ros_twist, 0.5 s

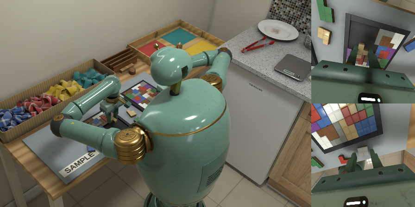R 350 -271 47, -1 0 -100, -9 -100 0, 40. L 428 29 61, 0 0 -100, 0 100 0, 31. Base. Camera -439 812 1215, 46 -59 -67, -73 -67 9

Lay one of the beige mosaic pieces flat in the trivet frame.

right_twist: {linear: {x: 0.000, y: 0.000, z: 0.000}, angular: {x: 0.00, y: 0.00, z: 0.00}}
right_gripper: {position: 0.040}
left_twist: {linear: {x: 0.001, y: -0.003, z: -0.014}, angular: {x: 0.01, y: -0.01, z: -0.02}}
left_gripper: {position: 0.028}
cmd_vel: {linear: {x: 0.000, y: 0.000}, angular: {z: 0.000}}
